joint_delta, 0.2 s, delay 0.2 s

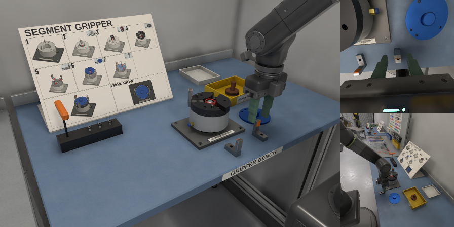R joints -13 21 117 0 42 14, 377 9 65, 0 1 -100, -1 -100 -1, 42. Torso joints 438. Base. Camera -38 579 459, 72 -48 -51, -55 -84 1

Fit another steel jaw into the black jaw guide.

R497544519501436502500
